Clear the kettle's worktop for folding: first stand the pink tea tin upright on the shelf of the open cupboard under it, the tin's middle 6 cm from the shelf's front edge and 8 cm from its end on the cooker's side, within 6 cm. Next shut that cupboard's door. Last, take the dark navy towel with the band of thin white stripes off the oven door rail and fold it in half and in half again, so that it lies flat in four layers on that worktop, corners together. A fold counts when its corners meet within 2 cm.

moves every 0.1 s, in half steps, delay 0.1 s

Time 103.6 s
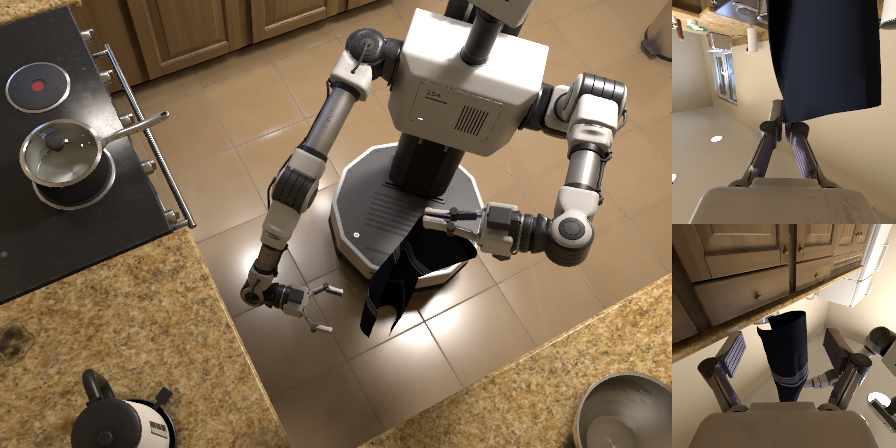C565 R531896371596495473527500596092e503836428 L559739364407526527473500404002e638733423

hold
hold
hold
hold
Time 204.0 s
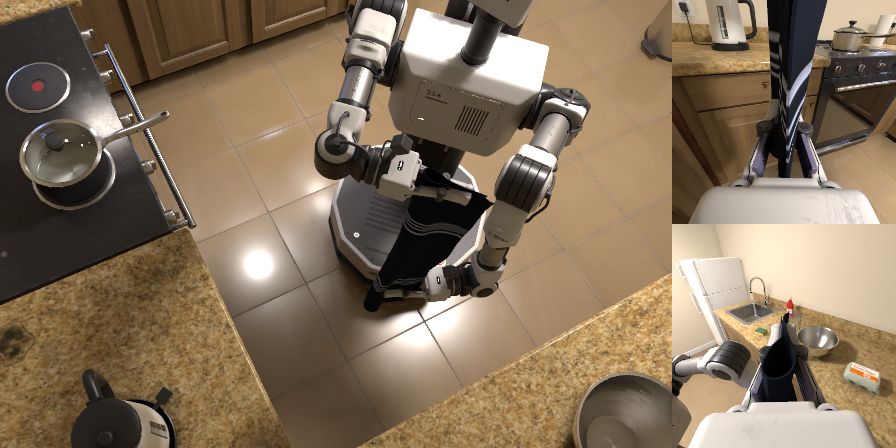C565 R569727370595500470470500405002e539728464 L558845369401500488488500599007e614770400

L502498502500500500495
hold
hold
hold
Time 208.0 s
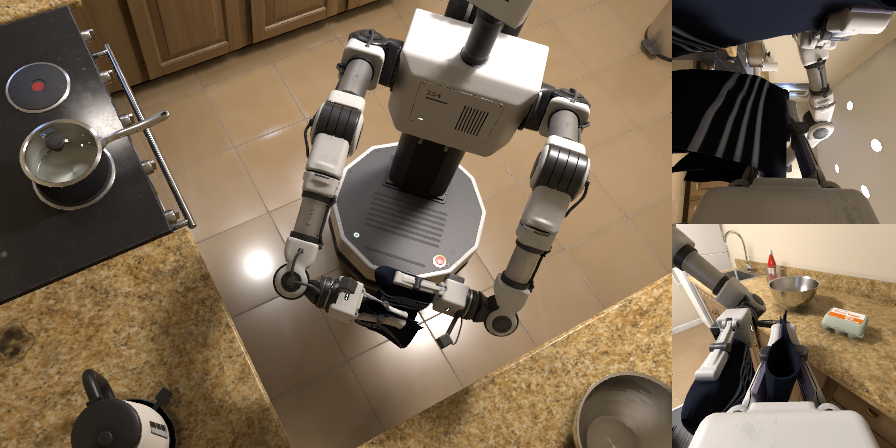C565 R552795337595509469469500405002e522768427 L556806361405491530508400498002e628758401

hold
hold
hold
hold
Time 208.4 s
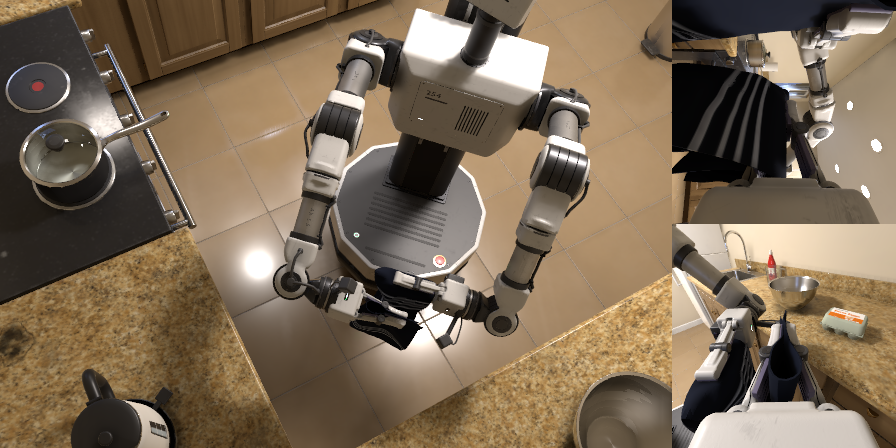C565 R552795337595509469469500405002e522768427 L556806361405491530508400498002e628758401

hold
hold
hold
hold
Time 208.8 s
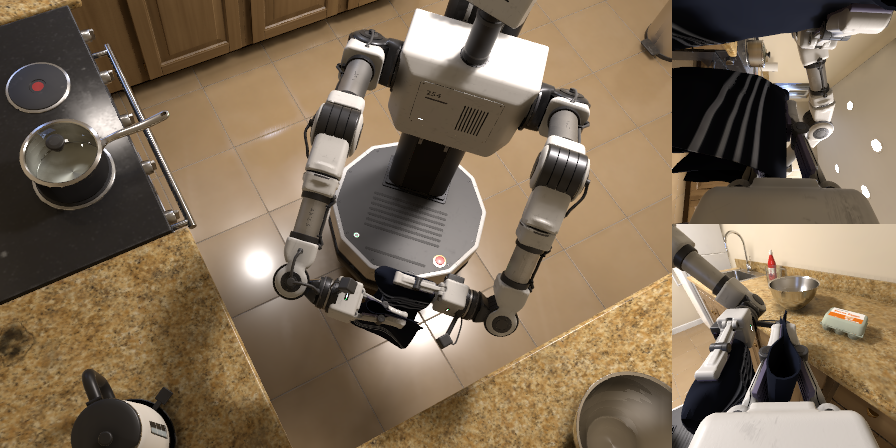C565 R552795337595509469469500405002e522768427 L556806361405491530508400498002e628758401

hold
R500510502515500496500 L501484504
R500522502532502491500 L501470506502500498500
R500532502541504486500 L503460509503500496500
R499534504545506487500 L502460510
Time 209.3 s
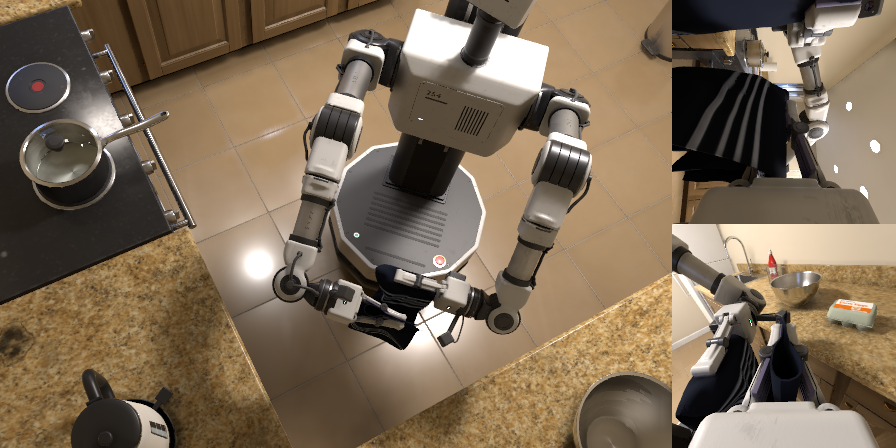C565 R552798337595509470469511406002e522770427 L557803361405492530508400497002e628756402

R499538504549504485500 L503460509500502498500
R499542504553504484500 L503460509503502496500
R499548504557506482500 L503458507
R501552506564506481500 L503456509503500496500
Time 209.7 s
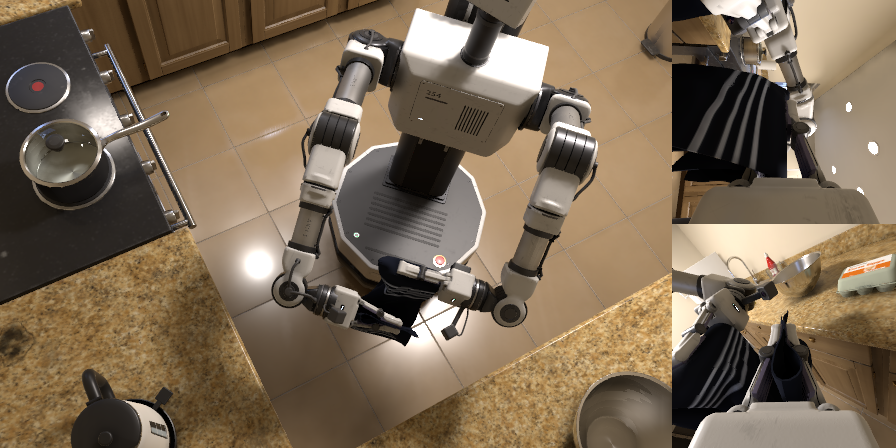C565 R552807337595509470470550419002e521774425 L557794362405494531505400496002e629751406

R503558509568506478500 L504454511
R502564510574508477500 L504450511502500498500
R502570512578508478500 L503448509505500497500
R504570515579508476500 L503446509505500497500
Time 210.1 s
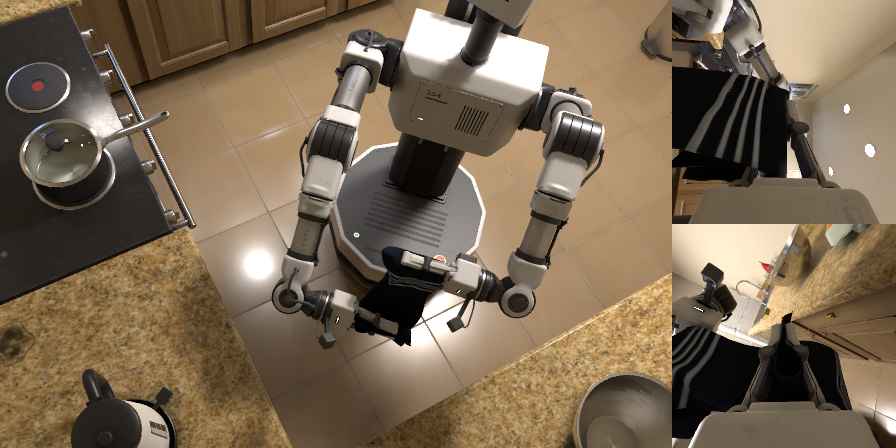C565 R552820338595509469478587456002e520779423 L557785364405495531503400494002e631745410

R506568515579506476500 L503446509505500497500
R505566517579506476500 L505446509505500497500
R505564519579506476500 L505446509505500497500
R507562523579508476500 L502450510504500499500
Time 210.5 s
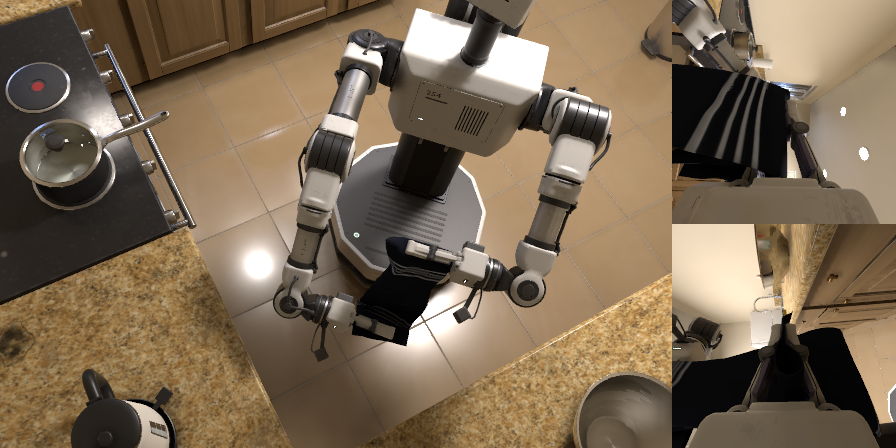C565 R553834341595508470495599511002e520785421 L558774365405497530500400491002e633740415

R510562528579508476500 L502454510504500499500
R511564532579506476500 L503458509504500499500
R511562534579506476500 L503462507505500497500
R511556534575506475500 L503468507
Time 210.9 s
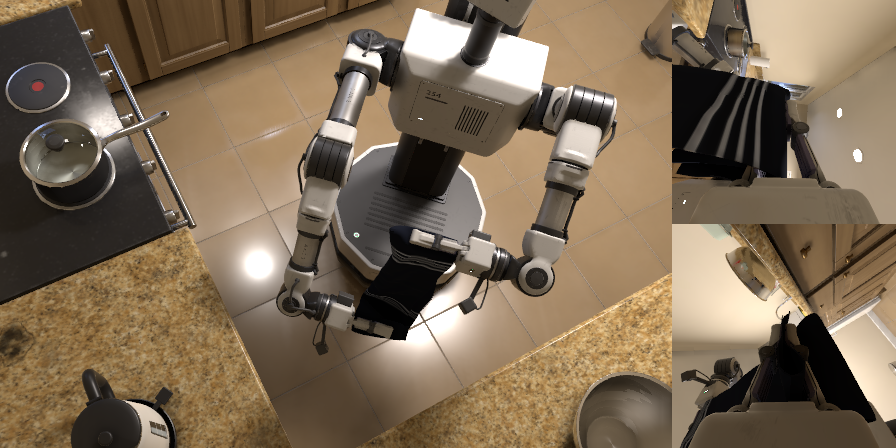C565 R554848346595508469514577562002e519790420 L558765366405498530498401488002e634737419

R511548534566504478500 L503470507504500499500
R511542532560504481500 L503470507505500497500
R510534530551504484500 L503474507
R508528528545502485500 L503476507502500498500
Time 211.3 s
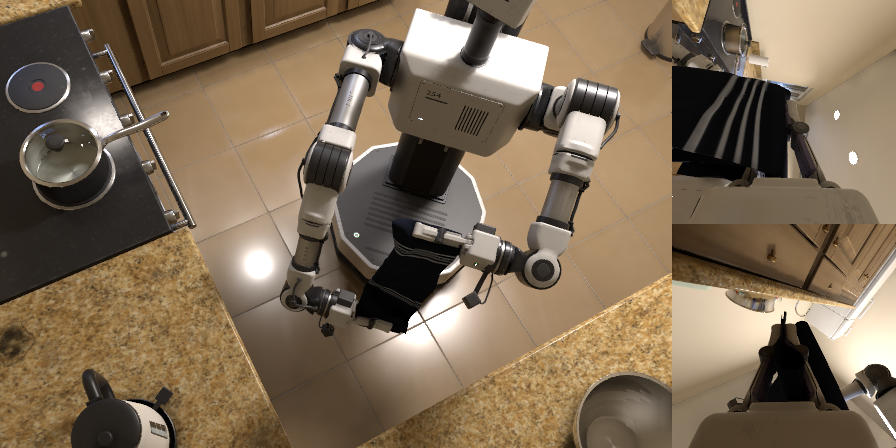C565 R556858353595507469526538589002e519794419 L558759367405499530496401485002e635735422

R508524526541502486500 L503480507502500498500
R508520526536502487500 L501484504
R508514526530500488500 L501490504
R507510521524500491500 L502492502
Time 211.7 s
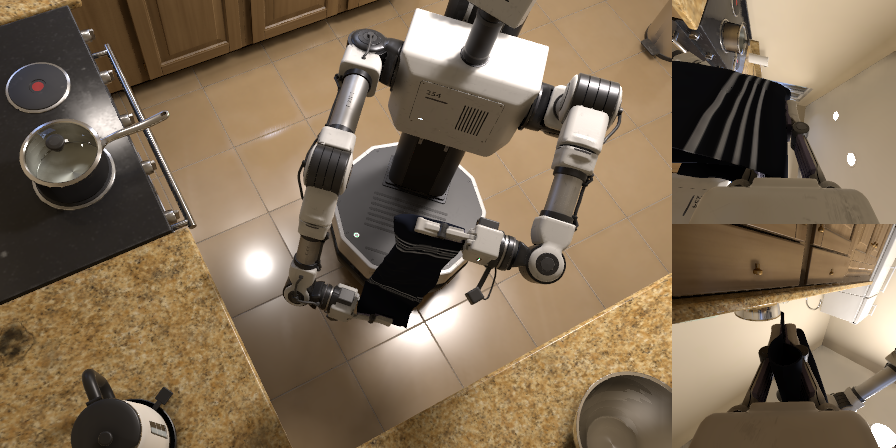C565 R558863358595506469531509595002e519795419 L559756368405500530495401484002e636733423

R506506515513500496500 L502496502
R503500507504500499500
hold
hold
hold
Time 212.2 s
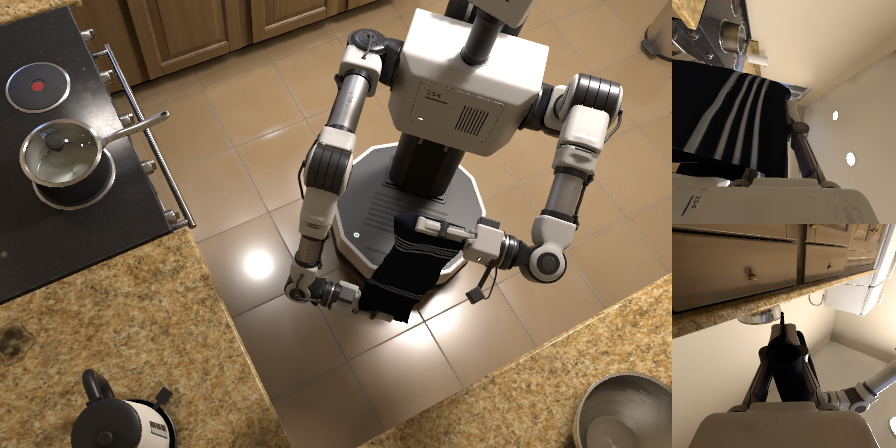C565 R559864360595505470531500595002e519795419 L559755368405500530495401484002e636733424

hold
hold
L501498504
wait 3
R501504504500500498500
R503512509499500496500
R503514509499500494500
R503512509499500496512
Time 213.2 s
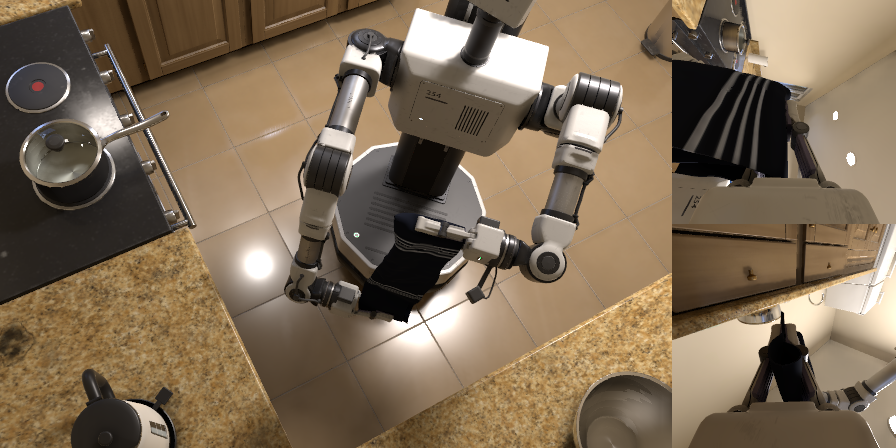C565 R559865360595504470530500595002e519797419 L559755368405500530495401484002e636733424

R501508508499500496500
R501504508499500496528
R499502506
R497502506500500498516
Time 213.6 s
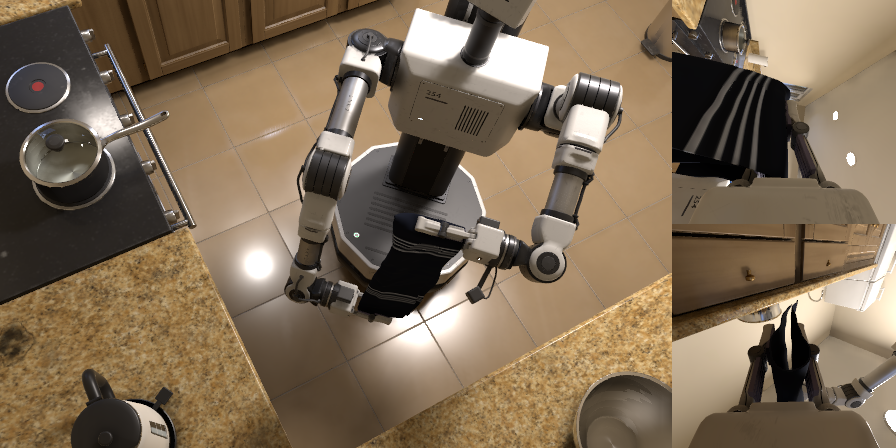C565 R559867361595501470530500595021e519800419 L559755368405500530495401484002e636733424

R493502507
R491502509500500500520
R489500506
R489500506498500500517
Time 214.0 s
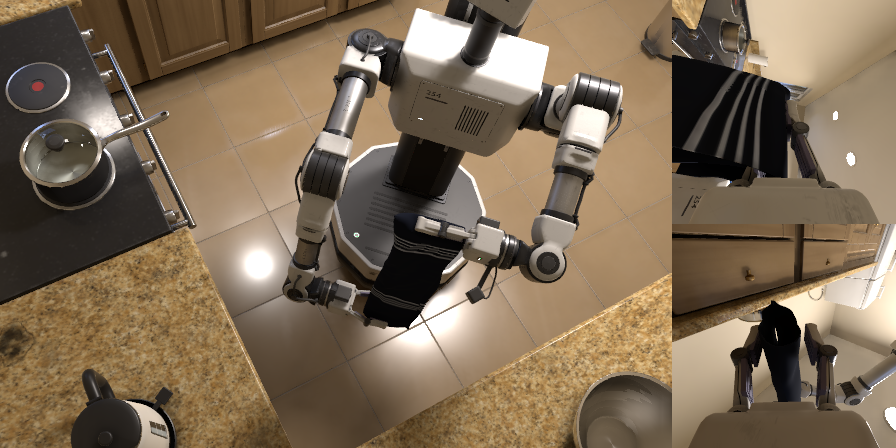C565 R558868363595500469531500595058e518801419 L559755368405500530495401484002e636733424

R491500507
R491500507500500500513
R491498505
R489498504500500500511
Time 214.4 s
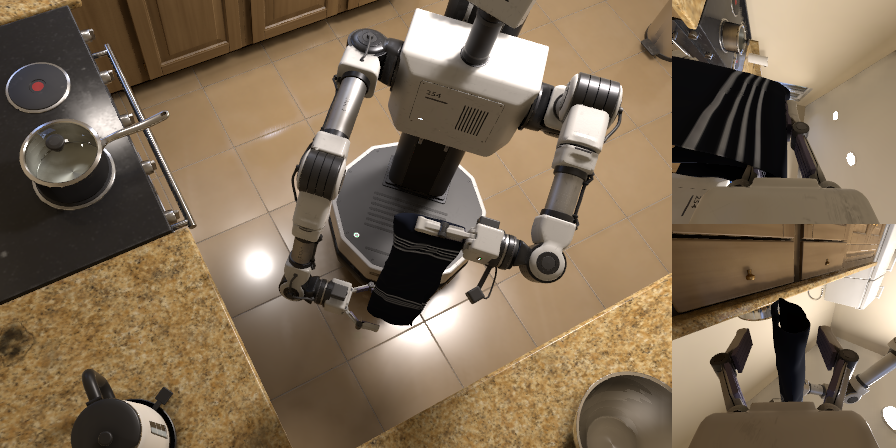C565 R555869364595500469531500595085e516801419 L559755368405500530495401484002e636733424

R491500505
R491500505
hold
R497498504
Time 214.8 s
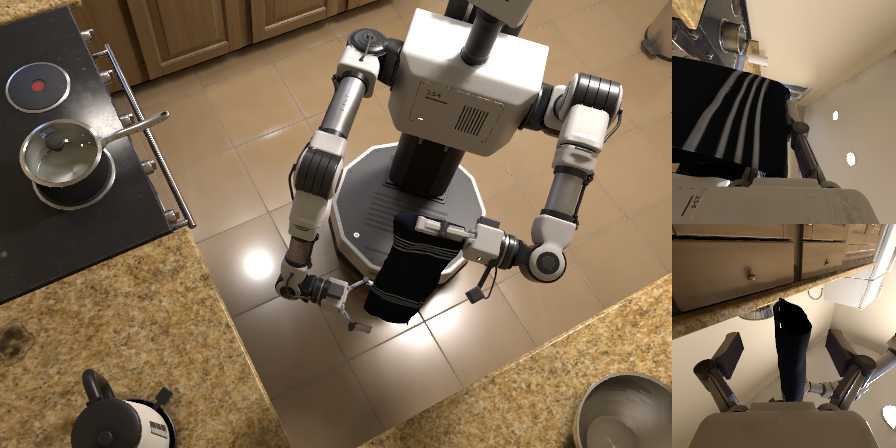C565 R553869364595499469531500595096e514801420 L559755368405500530495401484002e636733424

hold
hold
hold
hold
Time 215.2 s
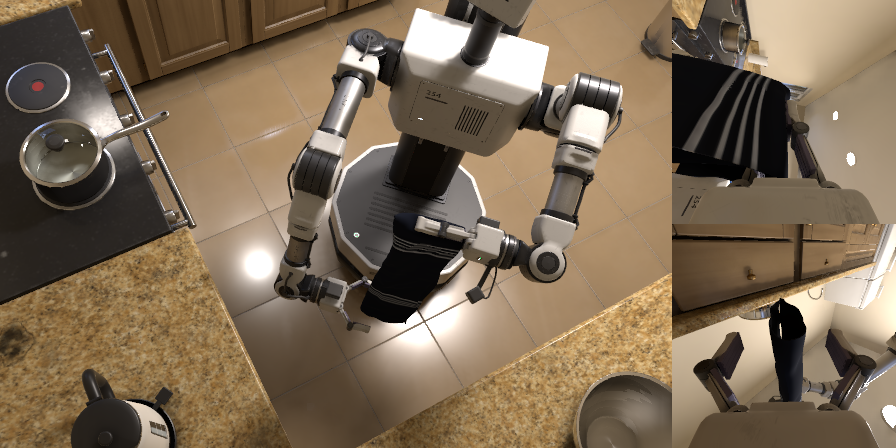C565 R553869364595499469531500595096e514801420 L559755368405500530495401484002e636733424

hold
hold
hold
hold
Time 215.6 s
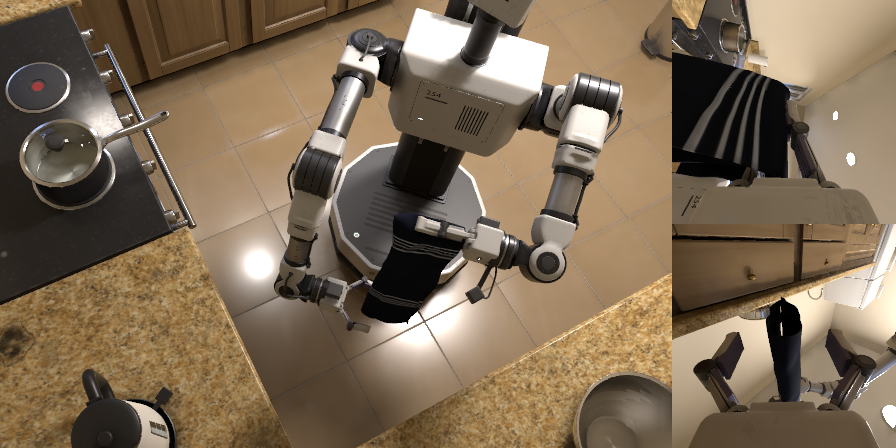C565 R553869364595499469531500595096e514801420 L559755368405500530495401484002e636733424

hold
hold
hold
hold
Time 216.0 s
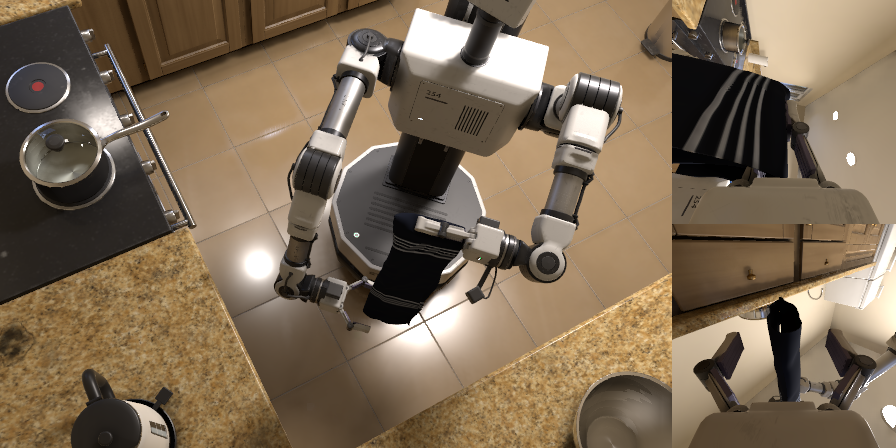C565 R553869364595499469531500595096e514801420 L559755368405500530495401484002e636733424

hold
hold
hold
hold
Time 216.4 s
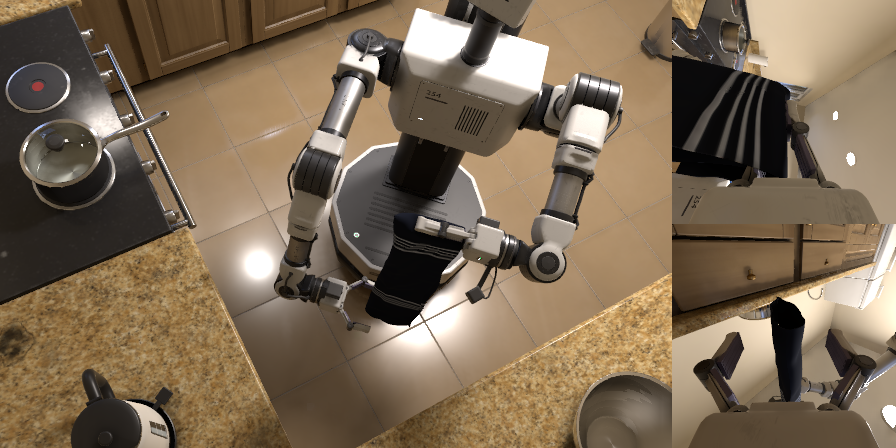C565 R553869364595499469531500595096e514801420 L559755368405500530495401484002e636733424

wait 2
R504498503500502500500
R511500508500516500500
R521500511499530496500
R527500510497536495500
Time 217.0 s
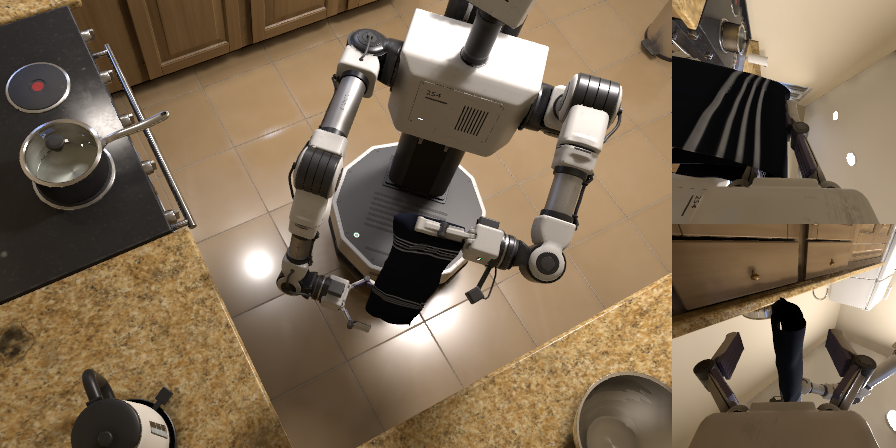C565 R554869365593499462538500593096e514800420 L559755368405500530495401484002e636733424

R528500502497534495500
R528498492498534498500
R527498484498532498492 L502500502
R527496480498528498500
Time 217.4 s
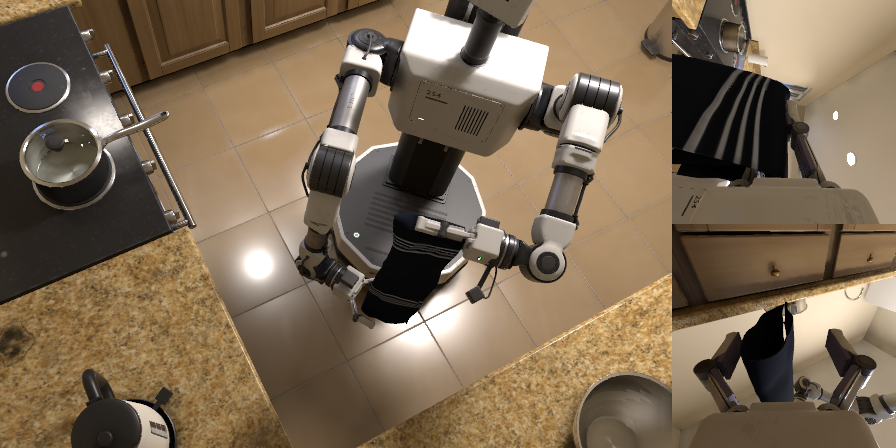C565 R559869365582496443557500582096e521796418 L559755368405500530495401484002e636733424

R525496480498522498480
R521496483
R516498488500504500478
R509498495
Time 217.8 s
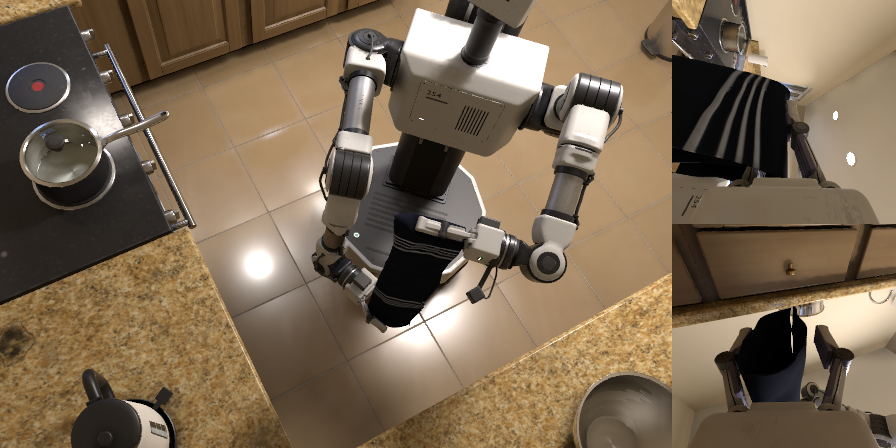C565 R564869360572495431569500572069e530795417 L559755368405500530495401484002e636733424

hold
hold
R500498502500500500484
hold
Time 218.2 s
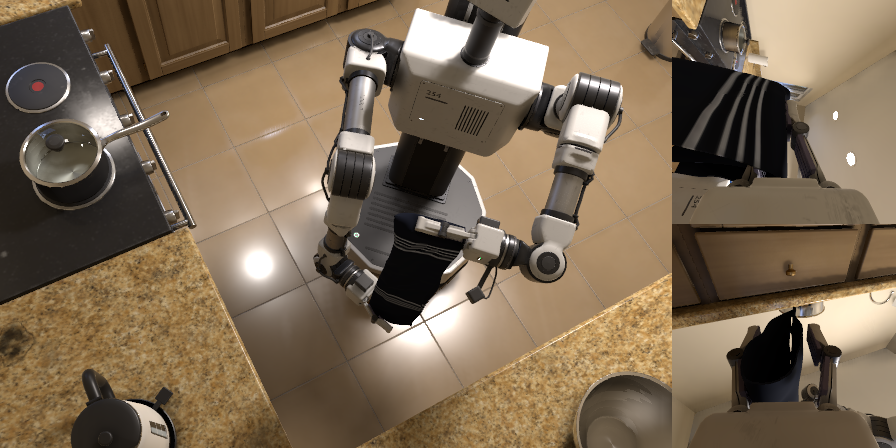C565 R565869360572495431569500572052e532795417 L559755368405500530495401484002e636733424

hold
hold
R500498502500500500490
R500498502500500500490
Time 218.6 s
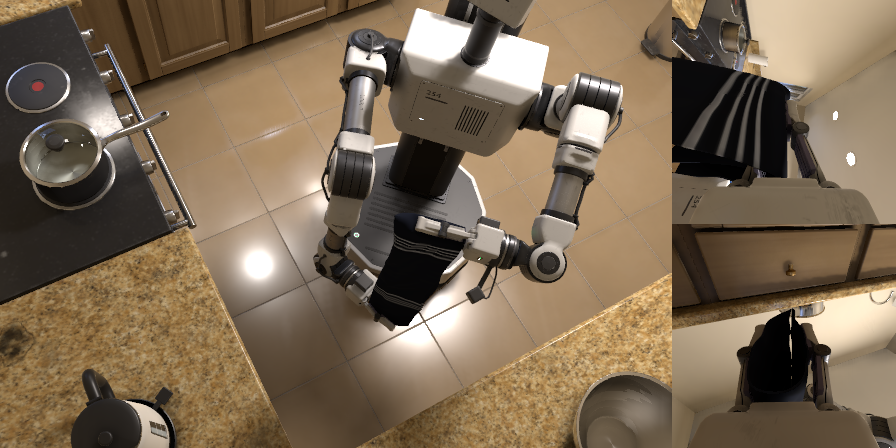C565 R565869359572495431569500572036e532795417 L559755368405500530495401484002e636733424

R502498502498500500497
hold
R502498502500500500500
hold
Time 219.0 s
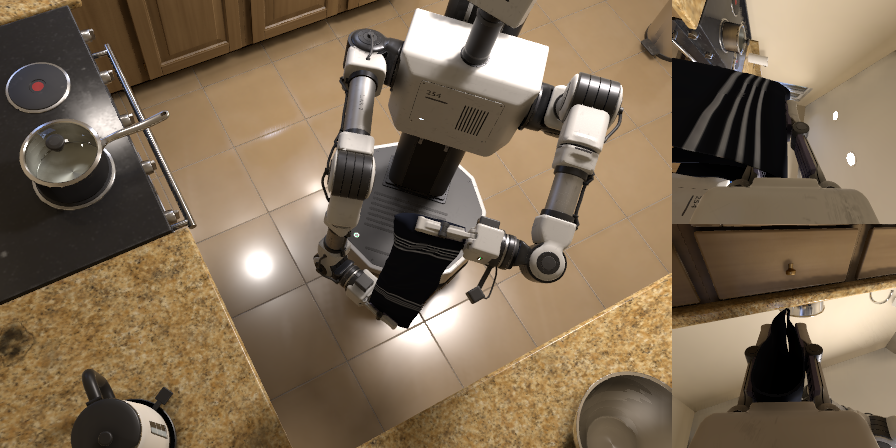C565 R565869360572494431569500572027e532796417 L559755368405500530495401484002e636733424

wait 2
R500498500
hold
R500498502
hold
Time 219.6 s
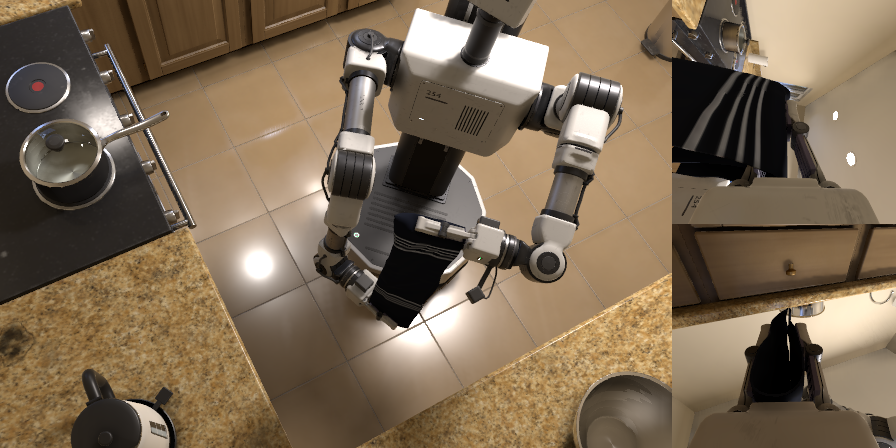C565 R565869359572495431569500572027e532795417 L559755368405500530495401484002e636733424

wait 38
R500498502500500500490
R500498502500500500490
R502498502500500500490
hold
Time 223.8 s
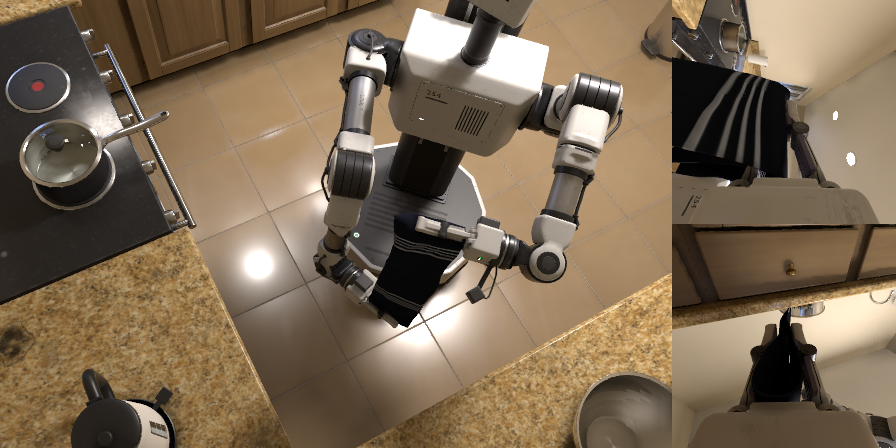C565 R565869359572495431569500572016e532795417 L559755368405500530495401484002e636733424

hold
R500498502
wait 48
R500498500
hold
hold
hold
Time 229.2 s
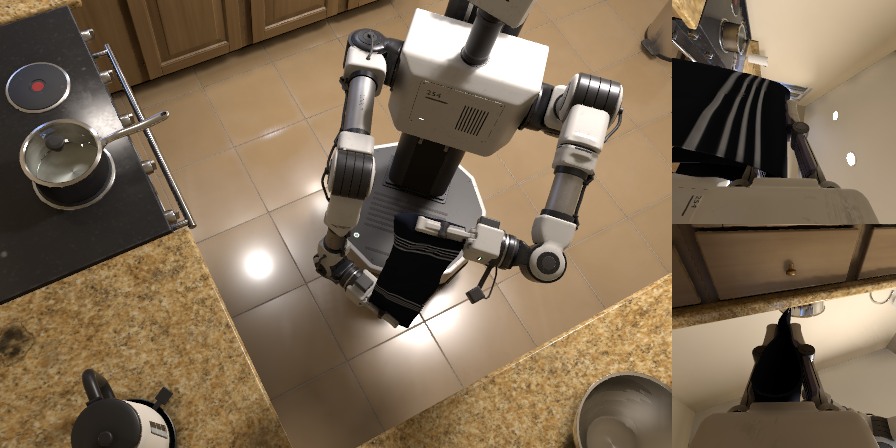C565 R565869359572495431569500572013e532795417 L559755368405500530495401484002e636733424

R500498502500500500493
R500498502500500500493
hold
R500498502500500500495
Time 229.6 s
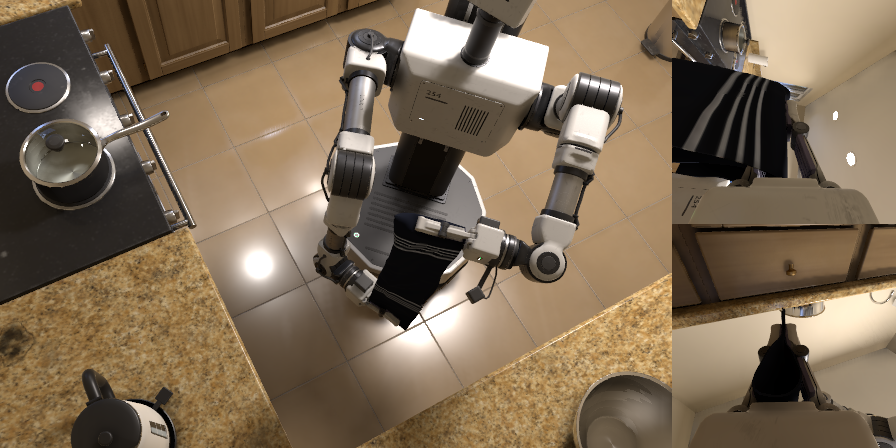C565 R565869359572495431569500572003e532795417 L559755368405500530495401484002e636733424

hold
hold
hold
hold
R495490493490494511500 L500504502
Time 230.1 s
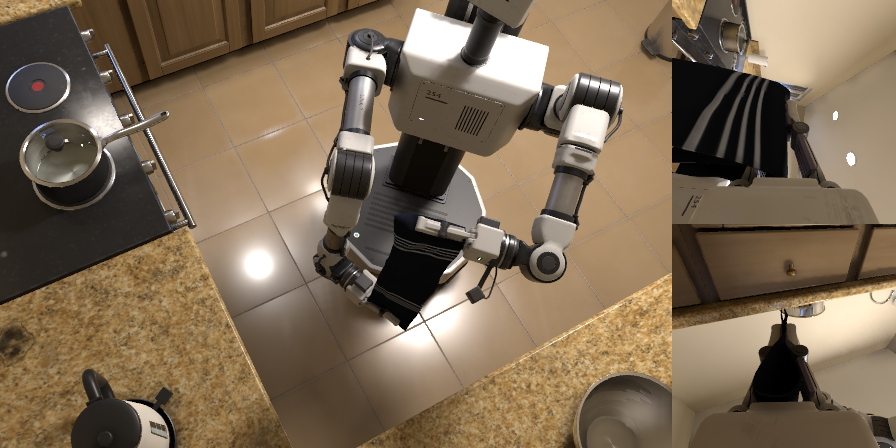C565 R565869359572495431569500572002e531795417 L559755368405500530495401484002e636733424

R488482484483488520500 L500512500
R483474479476484527500 L500518500498500502500
R483472479473484528500 L500520500
R485466478467486531500 L500522500496500501500
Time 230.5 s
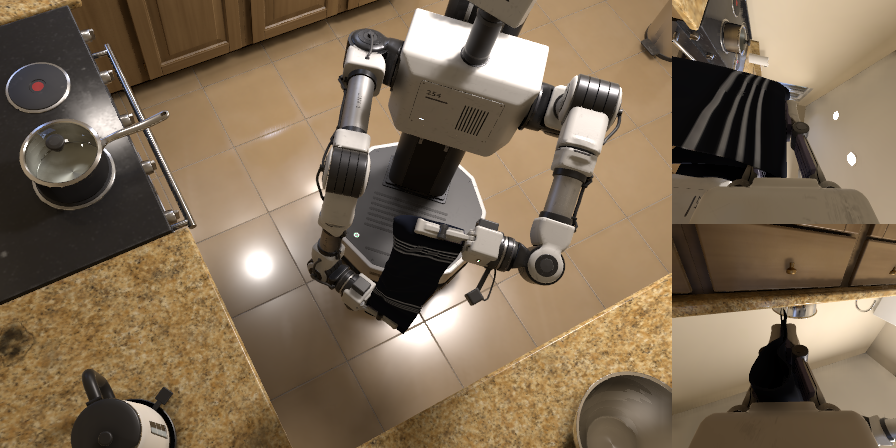C565 R563867357576496435565511575002e528794417 L559757368405500530495401484002e636734423

R485462478463486533500 L500524500496500501500
R486460476458486534500 L500526498495500503500
R486458474452486535500 L498530498
R486452472444484538500 L498534498497502504500
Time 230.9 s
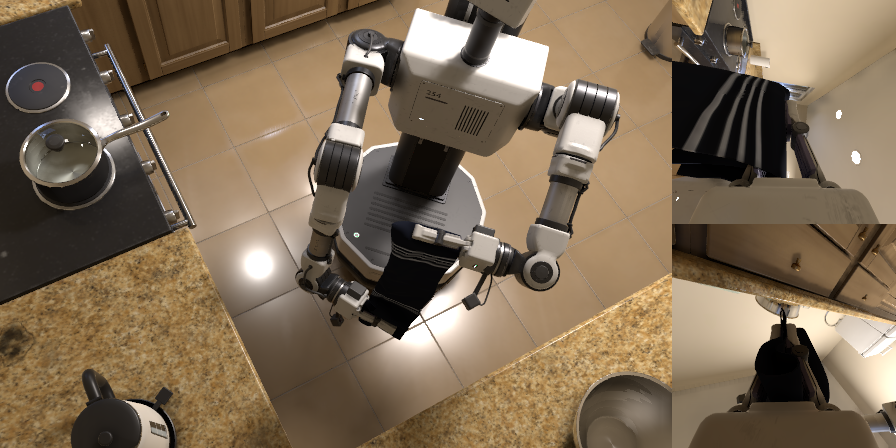C565 R560860352583500444550543575002e524790419 L559762367405499530497401487002e635735421

R484446471437484541500 L498536498495500503500
R484440471431486542500 L498542498495500503500
R488440474427486539500 L498548498495500503500
R489438476426486537500 L501554496495500505500
